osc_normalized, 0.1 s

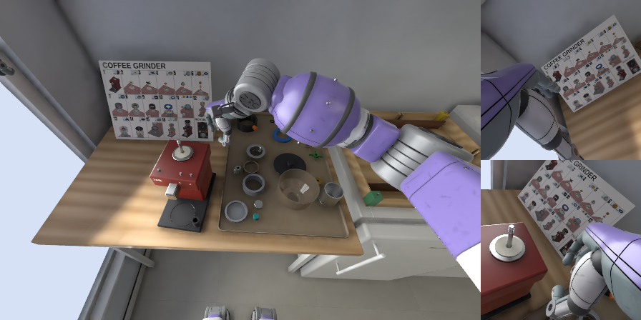R 455 76 211, -8 13 -99, 83 56 1, 21, tips 16 21 106, 17 71 108, 6 43 74, -10 40 66. L 359 449 410, 8 0 -100, -100 0 -8, 96, tips 15 12 123, 21 -106 124, 4 -106 125, -13 -107 122. Base. Head 1 51. Camera 76 1 580, 63 1 -78, 2 -100 0

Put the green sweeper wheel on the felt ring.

[0.041, -0.125, -0.051, -0.011, -0.008, -0.007, 0.62, -0.002, 0.008, -0.001, 0.000, 0.000, 0.000, 0.000, 0.000, 0.000, 0.000, 0.000, 0.000, 0.000, 0.000, 0.000, 0.000, 0.000, 0.000, -1.00, 0.000, 0.000, 0.000, 0.000, 0.000, 0.000, 0.000, 0.000, 0.000, 0.000, 0.000, 0.000, 0.000, 0.000, 0.000, 0.000, 0.000]
